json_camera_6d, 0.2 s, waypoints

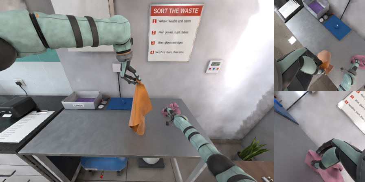R 259 197 810, -8 44 90, -11 -90 43, 25, tips 14 21 105, 18 59 105, 4 59 105. L -1 -51 432, 72 52 46, 69 -59 -41, 1, tips 7 -27 106, 17 -40 105, 3 -42 107. Base. Head 1 27. Camera 597, 0 -87 -50
{"right": {"position": [0.259, 0.197, 0.810], "rotation": [-0.991, 0.069, -0.118, -0.113, -0.896, 0.429], "gripper": 0.025, "thumb": [0.014, 0.021, 0.105], "index": [0.018, 0.059, 0.105], "middle": [0.004, 0.059, 0.105]}, "left": {"position": [-0.001, -0.051, 0.432], "rotation": [-0.055, -0.614, 0.787, 0.694, -0.590, -0.412], "gripper": 0.001, "thumb": [0.007, -0.027, 0.106], "index": [0.017, -0.040, 0.105], "middle": [0.003, -0.042, 0.107]}, "base": [0.000, 0.000, 0.000], "head": [0.025, 0.473]}

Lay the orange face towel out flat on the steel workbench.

{"right": {"position": [0.276, 0.198, 0.811], "rotation": [-0.991, 0.068, -0.118, -0.113, -0.896, 0.430], "gripper": 0.030, "thumb": [0.013, 0.016, 0.105], "index": [0.018, 0.059, 0.105], "middle": [0.004, 0.059, 0.105]}, "left": {"position": [0.000, -0.051, 0.433], "rotation": [-0.055, -0.614, 0.788, 0.694, -0.590, -0.411], "gripper": 0.000, "thumb": [0.015, -0.054, 0.097], "index": [0.016, -0.028, 0.099], "middle": [0.004, -0.032, 0.101]}, "base": [0.000, 0.000, 0.000], "head": [0.027, 0.474]}
